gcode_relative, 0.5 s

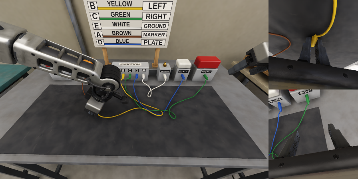R 449 -384 172, 50 -1 -86, -2 -100 0, 66. L 396 172 17, 11 49 -86, -98 21 0, 12. Base. Head 0 43. Camera 123 0 386, 73 0 -68, 0 -100 0

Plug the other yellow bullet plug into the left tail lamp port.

T2 G91 G1 X1.5 Y1.3 Z7.0 A0.0 B0.4 C-0.7 S0.2
